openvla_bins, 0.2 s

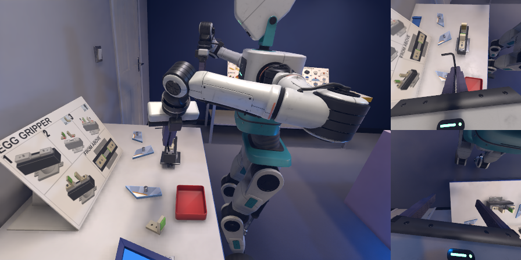R 34 -272 1059, -7 90 43, -12 42 -90, 128. L -91 35 618, -23 56 80, 95 -6 31, 5. Base. Camera 517, 8 -90 -43

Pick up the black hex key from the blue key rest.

128 128 128 128 128 128 255 128 127 128 128 128 128 1 128 128 149
